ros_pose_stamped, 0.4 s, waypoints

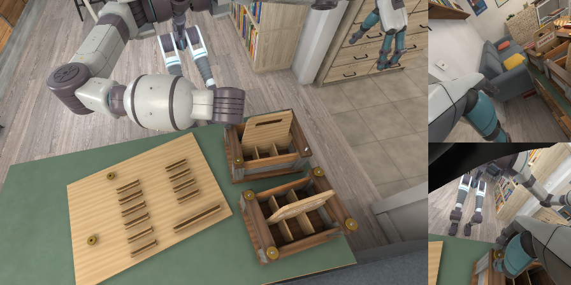R 671 4 911, -1 0 -100, -84 54 1, 17, tips 19 38 153, 34 74 154, 9 76 154. L 680 498 1046, 0 0 -100, -100 -1 0, 119, tips 21 14 152, 30 -130 154, 6 -130 154. Camera 1088 -155 1523, -49 11 -86, 34 94 -7
right_pose: {position: {x: 0.6710, y: 0.0039, z: 0.9115}, orientation: {x: 0.478, y: -0.878, z: -0.002, w: 0.006}}
right_gripper: {position: 0.0174}
right_thumb: {thumb_x: 0.0192, thumb_y: 0.0376, thumb_z: 0.1528}
right_index: {index_x: 0.0340, index_y: 0.0744, index_z: 0.1544}
right_middle: {middle_x: 0.0088, middle_y: 0.0764, middle_z: 0.1540}
left_pose: {position: {x: 0.6800, y: 0.4985, z: 1.0456}, orientation: {x: -0.709, y: 0.705, z: 0.001, w: 0.003}}
left_gripper: {position: 0.1190}
left_thumb: {thumb_x: 0.0214, thumb_y: 0.0135, thumb_z: 0.1519}
left_index: {index_x: 0.0299, index_y: -0.1296, index_z: 0.1536}
left_middle: {middle_x: 0.0058, middle_y: -0.1301, middle_z: 0.1545}

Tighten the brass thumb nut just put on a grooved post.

right_pose: {position: {x: 0.6689, y: 0.0037, z: 0.9136}, orientation: {x: 0.181, y: -0.983, z: -0.013, w: 0.004}}
right_gripper: {position: 0.0025}
right_thumb: {thumb_x: 0.0262, thumb_y: 0.0678, thumb_z: 0.1419}
right_index: {index_x: 0.0310, index_y: 0.0595, index_z: 0.1495}
right_middle: {middle_x: 0.0083, middle_y: 0.0631, middle_z: 0.1480}
left_pose: {position: {x: 0.6793, y: 0.4984, z: 1.0458}, orientation: {x: -0.709, y: 0.705, z: 0.001, w: 0.003}}
